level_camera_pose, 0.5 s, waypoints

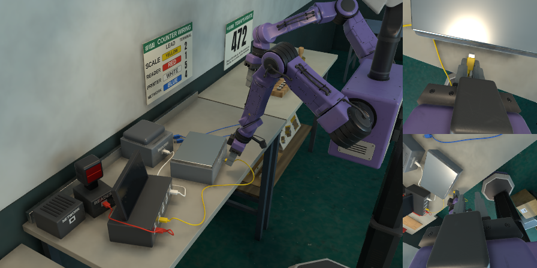R 218 665 1499, -17 98 -9, 86 19 48, 24. L 127 928 1315, -32 94 9, 30 1 96, 16. Base. Camera 992, 1 52 85, 100 -1 0
R554666625483598491586519548024 L532732579468594509530501596016 B500500500

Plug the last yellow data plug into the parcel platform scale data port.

L531736583468594510530500595000
